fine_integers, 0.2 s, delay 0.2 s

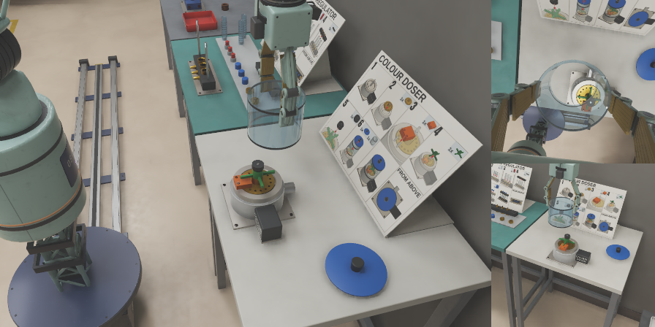R 688 -235 256, 1 1 -100, 3 -100 -1, 133. Base. Camera 426 -978 786, 18 71 -68, 97 -24 1
68796,-23467,25617,-31345,-408,-81,13309,0,0,0

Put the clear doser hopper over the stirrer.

64332,-28602,24815,-31434,-395,58,10984,1,-1,-1
